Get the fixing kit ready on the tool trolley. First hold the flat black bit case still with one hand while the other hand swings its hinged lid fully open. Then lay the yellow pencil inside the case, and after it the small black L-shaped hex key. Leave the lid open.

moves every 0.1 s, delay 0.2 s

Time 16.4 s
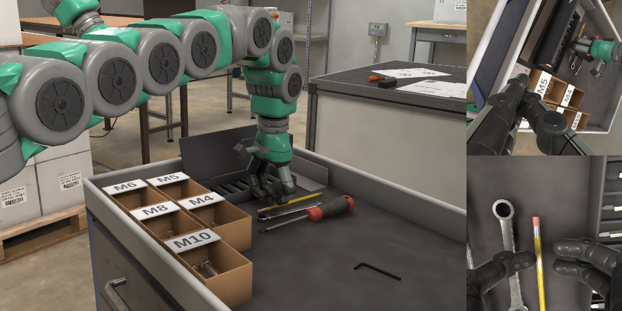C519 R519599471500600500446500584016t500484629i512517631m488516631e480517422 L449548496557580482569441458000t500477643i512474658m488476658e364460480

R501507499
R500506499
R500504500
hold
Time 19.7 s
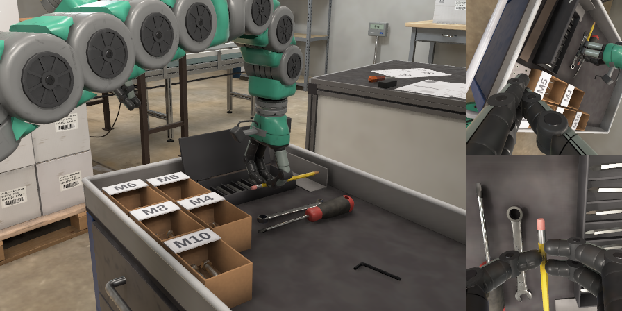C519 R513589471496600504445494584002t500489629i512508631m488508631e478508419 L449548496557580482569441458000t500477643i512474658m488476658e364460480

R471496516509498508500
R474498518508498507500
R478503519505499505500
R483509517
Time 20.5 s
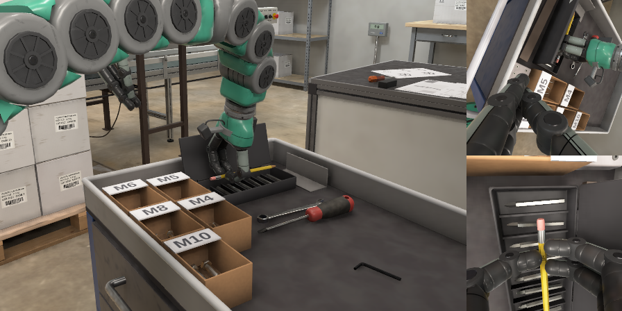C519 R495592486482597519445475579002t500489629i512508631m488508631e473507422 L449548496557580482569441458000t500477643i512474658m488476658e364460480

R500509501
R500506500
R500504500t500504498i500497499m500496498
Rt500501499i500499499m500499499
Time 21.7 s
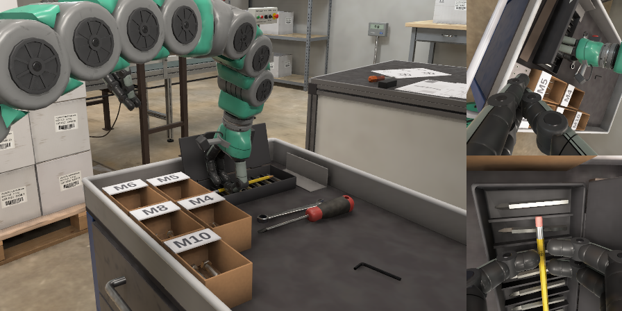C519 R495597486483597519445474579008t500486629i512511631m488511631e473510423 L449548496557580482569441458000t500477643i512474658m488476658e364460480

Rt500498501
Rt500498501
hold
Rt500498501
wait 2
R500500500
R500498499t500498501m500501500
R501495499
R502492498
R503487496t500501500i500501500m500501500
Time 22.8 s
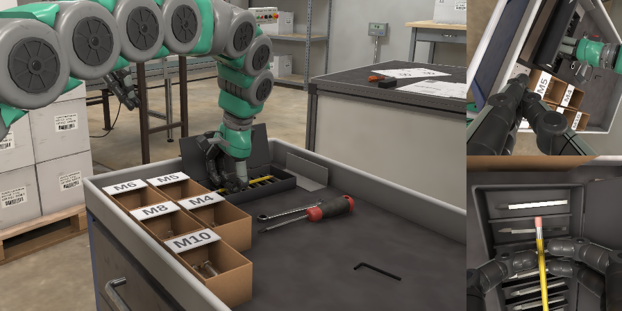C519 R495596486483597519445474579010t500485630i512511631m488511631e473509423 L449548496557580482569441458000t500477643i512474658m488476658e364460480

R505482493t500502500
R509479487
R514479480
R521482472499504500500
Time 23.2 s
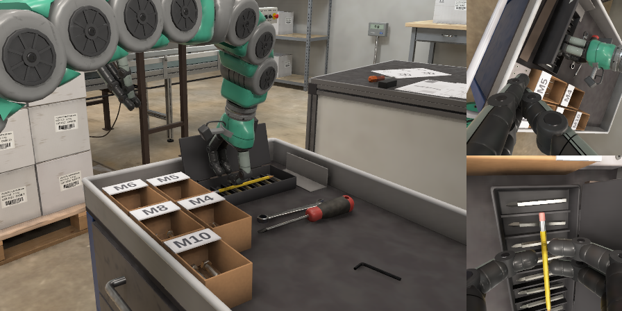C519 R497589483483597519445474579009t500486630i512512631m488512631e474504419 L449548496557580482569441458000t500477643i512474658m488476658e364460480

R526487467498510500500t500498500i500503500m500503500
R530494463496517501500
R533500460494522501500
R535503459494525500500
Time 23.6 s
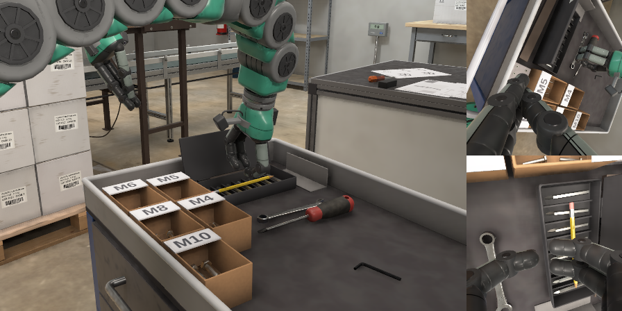C519 R508583468485597519457476587012t500485630i512514631m488514631e479496409 L449548496557580482569441458000t500477643i512474658m488476658e363460480

R535503459494527499500
R535504458494527499500
R535504458494527500500
R536503459493527500500
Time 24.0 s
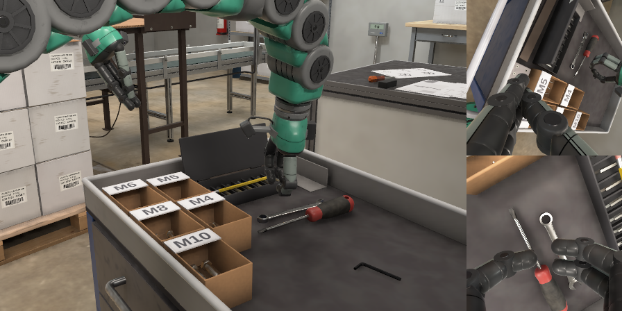C519 R524584450493599515495484599014t500484630i512515631m488515631e485493400 L449548496557580482569441458000t500477643i512474658m488476658e363460480

R536503459493527499500
R535504459494527499500
R535504459494526499500
R535504461494526499500
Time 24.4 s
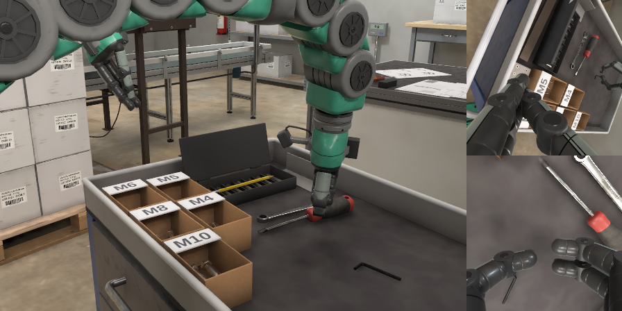C519 R540586431498600508536493593014t500484630i512515631m488515631e493495391 L449548496557580482569441458000t500477643i512474658m488476658e363460480

R533504464495524499500
R523504472496518500500
R514502482497511499500
R508500492498505499500
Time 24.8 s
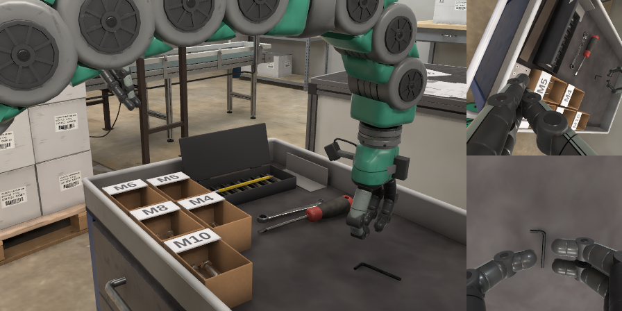C519 R553588415499600501566500575014t500484630i512515631m488515631e501500385 L449548496557580482569441458000t500477643i512474658m488476658e363460480

hold
hold
R500501500500500500500
hold
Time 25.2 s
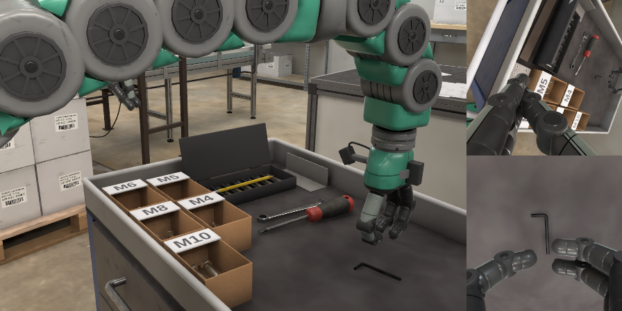C519 R555588413500600500569500572014t500484630i512515631m488515631e501501385 L449548496557580482569441458000t500477643i512474658m488476658e364460480

hold
R500505500500501500500
R501511501
R502518501500502500500
R503524501500503500500
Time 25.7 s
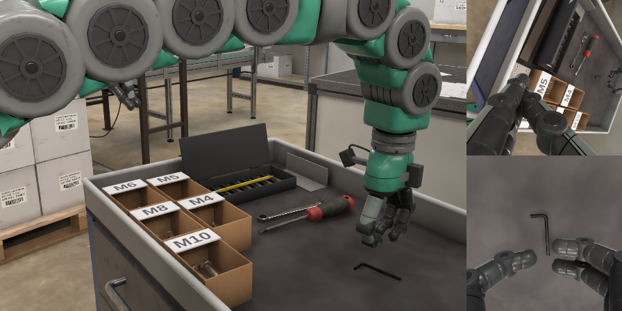C519 R556590413500600500570500571014t500484630i512515631m488515631e502503385 L449548496557580482569441458000t500477643i512474658m488476658e364460480

R503523500
R502518500500502499500
R501512500
R501508500
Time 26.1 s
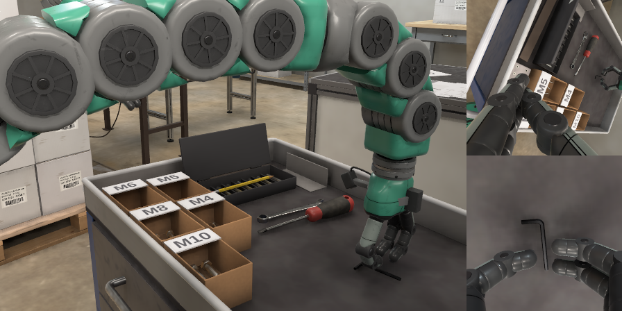C519 R557600414500600499573501569014t500484630i512515631m488515631e504509386 L449548496557580482569441458000t500477643i512474658m488476658e364460480

R501505500
R500504500
hold
hold
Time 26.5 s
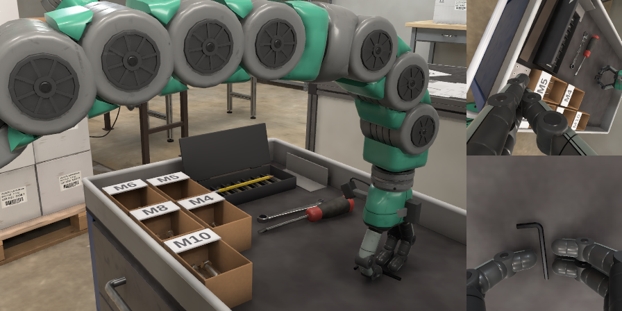C519 R557603414500600500573500569014t500484630i512515631m488515631e504511386 L449548496557580482569441458000t500477643i512474658m488476658e364460480

Rt500504500i500497500m500497500
Rt500506500i500495500m500495500
Rm500495500
Rt500504500i500495500m500495500
Rt500503500i500495500m500495500
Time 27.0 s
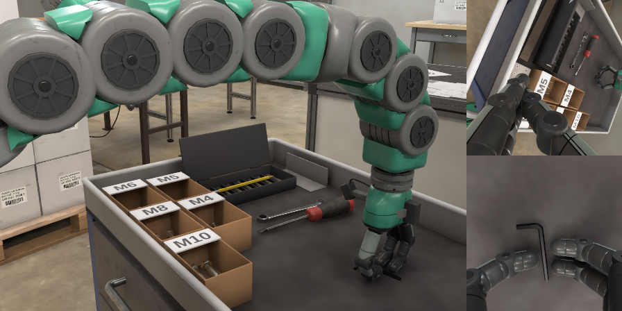C519 R557603414500600500573500569007t500488630i512512631m488512631e504510386 L449548496557580482569441458000t500477643i512474658m488476658e364460480

R501499500t500503500i500495500m500495500
R500497500t500501500i500495500m500498500
R500493501t500500499i500500499m500499499
R499487502t500502497i500499498m500499498
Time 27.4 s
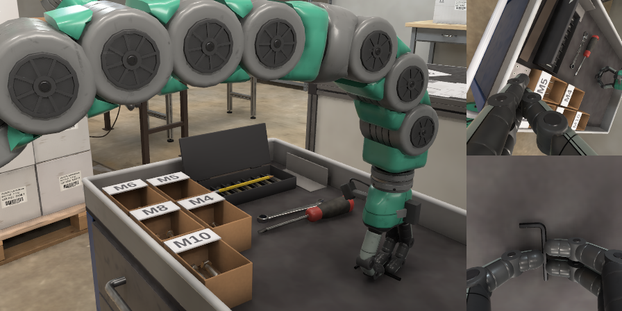C519 R557602414500600500573500569000t500491630i512507631m488507631e504510386 L449548496557580482569441458000t500477643i512474658m488476658e364460480

R498481503t500503497m500498498
R498477503t500505497i500497498m500497498
R498480503i500496498m500496498
R498487502500500501500t500505497
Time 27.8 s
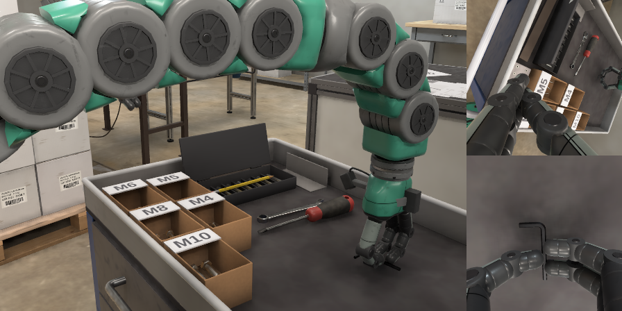C519 R556596415501600500573500569000t500491629i512507630m488507630e503506386 L449548496557580482569441458000t500477643i512474658m488476658e364460480

R499495501
hold
hold
R499500500
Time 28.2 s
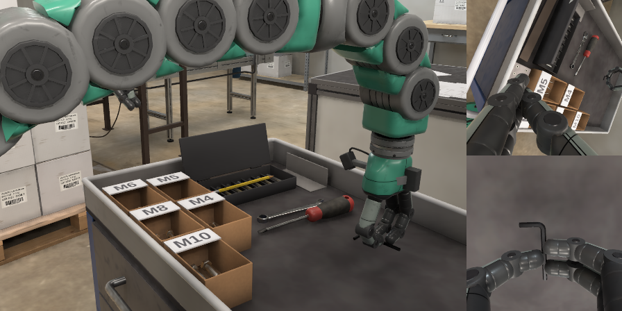C519 R556591415500600500573500569000t500491629i512507630m488507630e502504387 L449548496557580482569441458000t500477643i512474658m488476658e364460480

hold
R500500500
R497500503500497500500
R491499509500493500500
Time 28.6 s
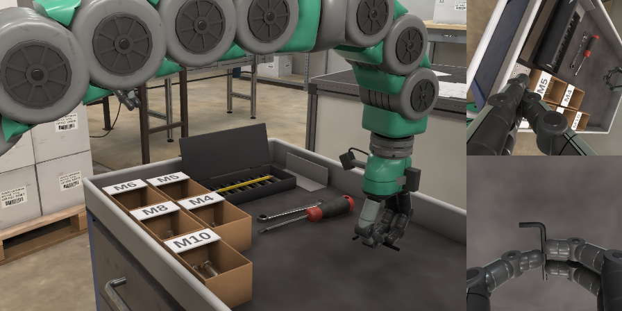C519 R556591415500600500573500569000t500491629i512507630m488507630e502504387 L449548496557580482569441458000t500477643i512474658m488476658e364460480

R482497519501487500500
R471495530502480500500
R464493536502475500500
R462493538502473500500
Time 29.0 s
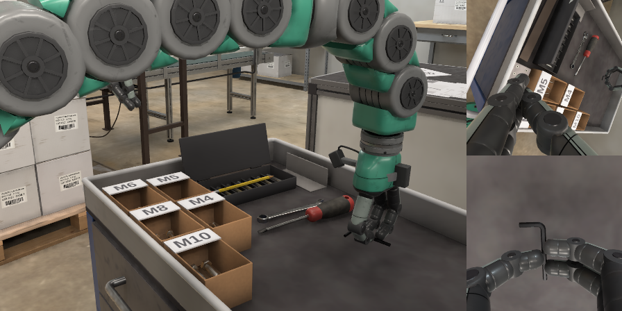C519 R550590421500600501562499579000t500491629i512507630m488507630e497500390 L449548496557580482569441458000t500477643i512474658m488476658e364460480

R462492540502472500500
R462493539502472500500
R460494539502472501500
R460494539502472501500
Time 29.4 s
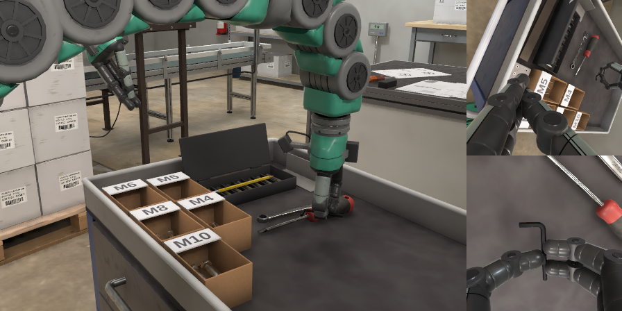C519 R533587439500600504524496597000t500491629i512507630m488507630e486494400 L449548496557580482569441458000t500477643i512474658m488476658e364460480

R461494540502472500500
R463495539502474500500
R464498538501477501500
R467503537501480501500
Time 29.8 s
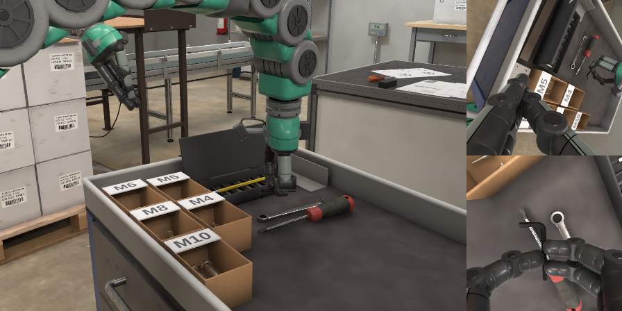C519 R516584456498600506482494598000t500491629i512507630m488507630e475493410 L449548496557580482569441458000t500477643i512474658m488476658e364460480

R470506536502483500500
R470509535502485500500
R474511529501487500500
R480513523501491500500
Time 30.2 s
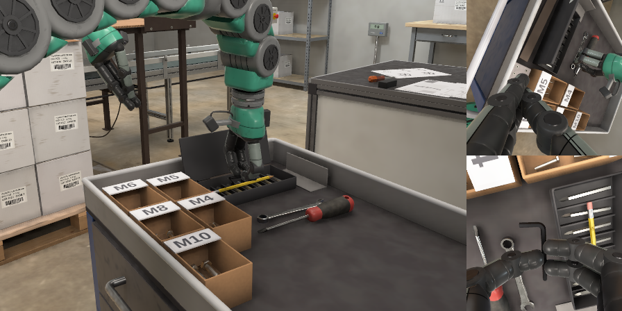C519 R501586473496600506454493588000t500491629i512507630m488507630e468498420 L449548496557580482569441458000t500477643i512474658m488476658e364460480

R486514516501495500500
R493516508501497500500
R498516503
R500513501
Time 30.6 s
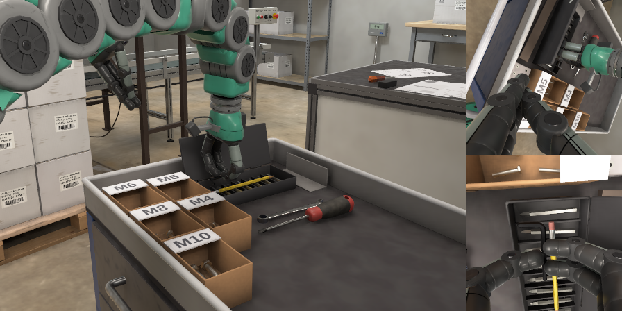C519 R493592482495600506443492582000t500491629i512507630m488507630e466505425 L449548496557580482569441458000t500477643i512474658m488476658e364460480

R500508500
R500505500
Rt500503498i500498499m500498499
Rt500499500i500499500m500499500
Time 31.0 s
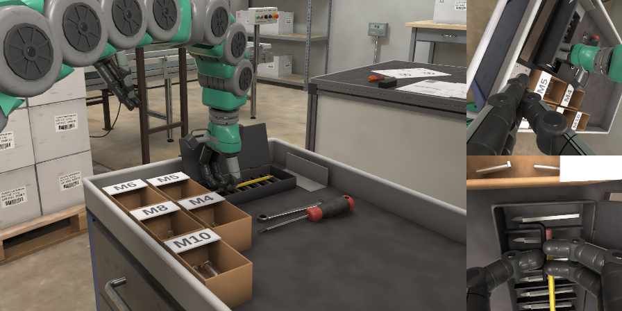C519 R493597482495600507443492582000t500491629i512507630m488507630e466507426 L449548496557580482569441458000t500477643i512474658m488476658e364460480

R501500500i500501500m500501500
Rt500498500i500502500m500502500
R500500500t500497500i500503500m500503500
Ri500503500m500503500
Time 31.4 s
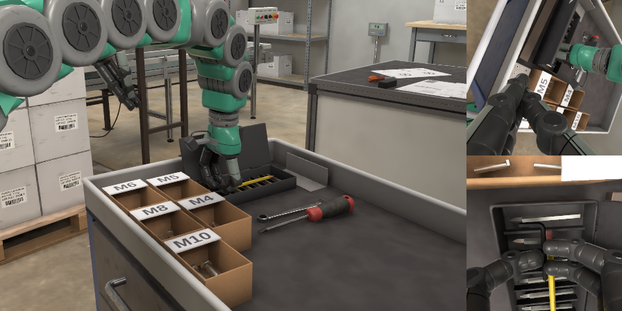C519 R493597482495600507443492582000t500490629i512507630m488507630e466507426 L449548496557580482569441458000t500477643i512474658m488476658e364460480

Ri500503500m500503500
hold
hold
hold
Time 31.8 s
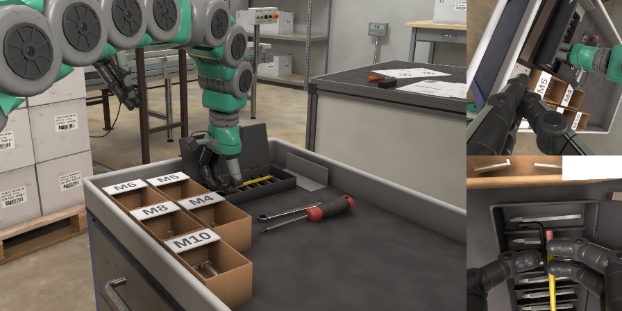C519 R493597482495600507443491582006t500488629i512511630m488511630e466507425 L449548496557580482569441458000t500477643i512474658m488476658e364460480

Rm500502501
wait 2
R500499500t500499501
R500498500i500500501
R500494499
R501489498
R502483496
R502477494m500499500
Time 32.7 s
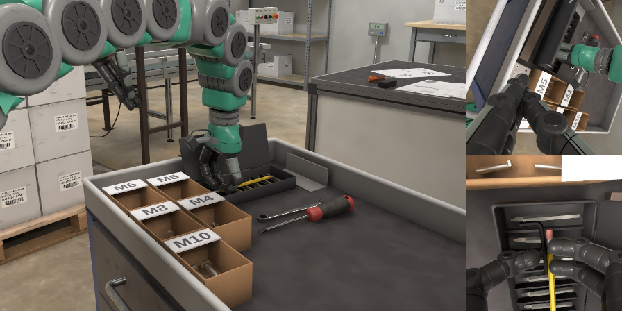C519 R493595482495600507443491582008t500487630i512511631m488512631e466505425 L449548496557580482569441458000t500477643i512474658m488476658e364460480

R502473490
R502469486499500500500t500498500i500503500m500502500
R502466481497500499500t500492500i500508500m500508500
R501466477496500499500t500487500i500514500m500514500
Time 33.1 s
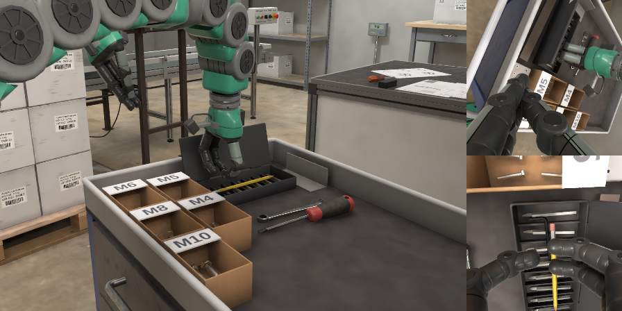C519 R494584478496600508443491582008t500487630i512511631m488512631e464496421 L449548496557580482569441458000t500477643i512474658m488476658e364460480

R501466475497500499500t500483501i500517500m500517500
R502464474497500499500t500483504i500519506m500519506
R502466475496500499500t500484510i500519513m500518513
R502468478497500498500t500481514i500519514m500519514
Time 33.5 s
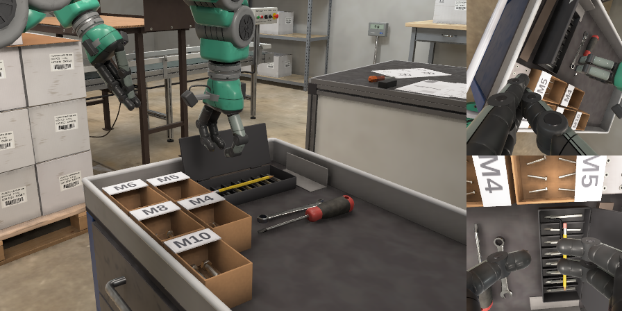C519 R494569468498600504443495582036t500473631i512525631m488526631e461482414 L449548496557580482569441458000t500477643i512474658m488476658e364460480

R501476483497500499500t500481511i500514508m500514509
R500485489t500482506i500516504m500515504
R500493495i500512502m500512502
Ri500509501
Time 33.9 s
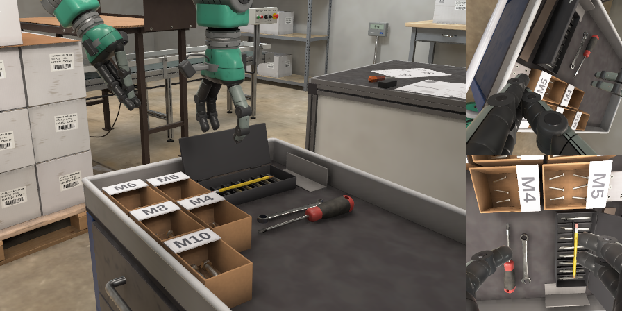C519 R495557459500600501443499582080t500450645i512547645m488547645e458474409 L449548496557580482569441458000t500477643i512474658m488476658e364460480

Rt500497499
hold
Rt500499500
hold
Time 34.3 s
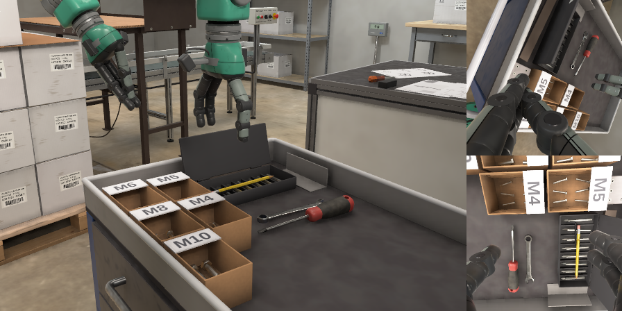C519 R495556459500600500443500582099t500442645i512557647m488557647e458474409 L449548496557580482569441458000t500477643i512474658m488476658e364460480

hold
hold
hold
hold
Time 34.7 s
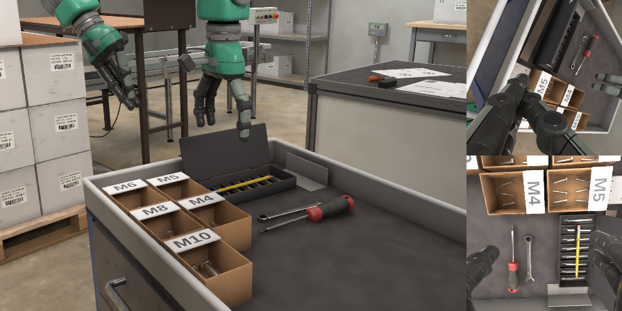C519 R495556459500600500443500582100t500441645i512558647m488558647e458474409 L449548496557580482569441458000t500477643i512474658m488476658e364460480

hold
hold
hold
hold
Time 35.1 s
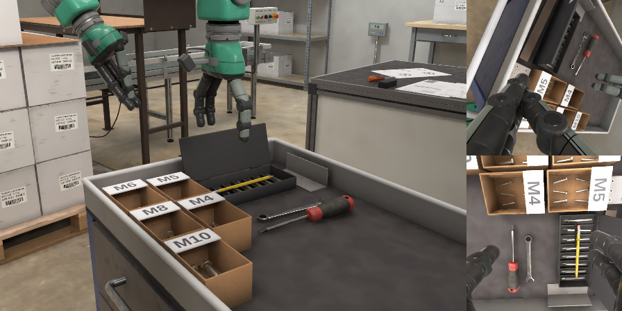C519 R495556459500600500443500582100t500441645i512558647m488558647e458474409 L449548496557580482569441458000t500477643i512474658m488476658e364460480

done
